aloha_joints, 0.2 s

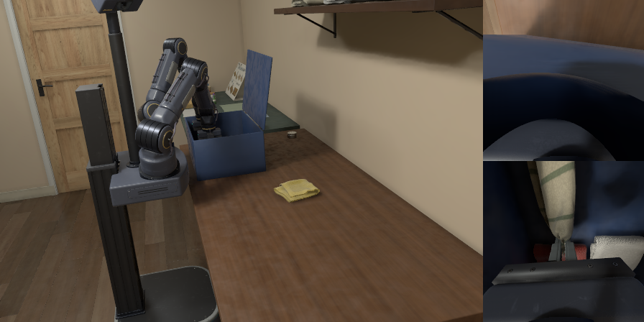R joints -52 70 7 82 -24 48 -15, 317 218 57, 0 0 -100, 100 0 0, 6. L joints 15 28 -32 116 0 26 48, 317 434 57, 1 0 -100, 100 0 1, 4. Torso joints 546. Base. Camera 72 -1767 711, 18 93 -33, 97 -22 -8
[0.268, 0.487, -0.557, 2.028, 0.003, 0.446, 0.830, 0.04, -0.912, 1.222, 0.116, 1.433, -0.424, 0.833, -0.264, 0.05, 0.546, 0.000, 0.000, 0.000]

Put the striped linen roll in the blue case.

[0.261, 0.488, -0.559, 2.032, 0.003, 0.444, 0.836, 0.02, -0.911, 1.222, 0.116, 1.433, -0.424, 0.832, -0.265, 0.03, 0.546, 0.000, 0.000, 0.000]
